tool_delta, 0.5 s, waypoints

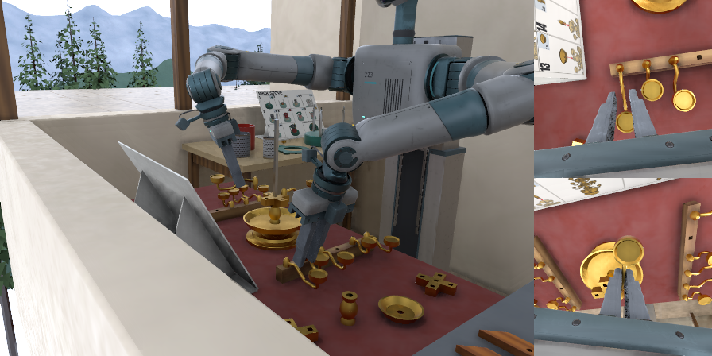R -69 302 1065, 32 94 9, -26 0 96, 6. L 84 385 795, -20 94 27, 81 0 59, 22. Base. Camera 463, 0 26 96, 100 -1 0

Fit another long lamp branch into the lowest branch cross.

R482450507487501463494 L500500500500500500500
